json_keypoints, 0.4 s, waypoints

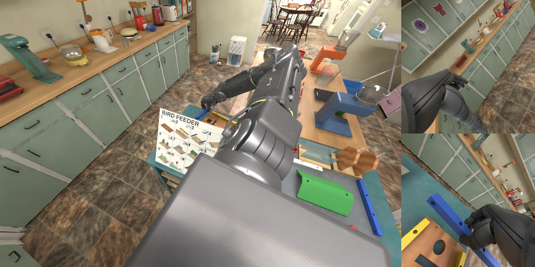R 372 -630 113, -2 -16 -99, 99 -14 0, 11, tips 13 27 104, 20 50 105, 6 50 105, -9 36 47, -18 35 43. L 532 171 312, 25 -6 -97, -93 25 -26, 81, tips 13 10 103, 18 -89 104, 3 -90 105, -11 -90 102, -24 -88 86. Base. Head -60 52. Camera 91 -67 676, 31 -53 -79, -87 -50 0
{"right": {"points": [374.0, -610.6, 231.4, 356.4, -627.6, 112.9, 386.8, -632.0, 113.0], "thumb": [13.3, 27.0, 104.1], "index": [19.6, 50.5, 105.4], "middle": [5.7, 50.3, 105.2], "ring": [-8.7, 36.0, 47.1], "little": [-18.2, 35.0, 42.5]}, "left": {"points": [502.1, 178.7, 428.2, 485.2, 183.6, 299.2, 579.0, 158.3, 325.3], "thumb": [12.6, 10.3, 103.3], "index": [17.7, -89.0, 104.3], "middle": [3.3, -89.5, 105.2], "ring": [-10.5, -90.1, 102.1], "little": [-23.7, -87.9, 85.7]}, "base": [0.0, 0.0, 0.000], "head": [-1.046, 0.907]}

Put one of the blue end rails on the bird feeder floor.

{"right": {"points": [380.4, -604.8, 200.9, 368.6, -623.3, 82.5, 388.5, -625.9, 82.6], "thumb": [15.5, 44.7, 97.4], "index": [18.2, 41.5, 102.4], "middle": [5.0, 42.2, 101.3], "ring": [-8.8, 36.2, 47.1], "little": [-17.8, 35.1, 42.4]}, "left": {"points": [501.7, 178.7, 428.1, 485.0, 183.5, 299.2, 578.8, 158.3, 325.3]}, "base": [0.2, 0.0, 0.000], "head": [-1.044, 0.907]}
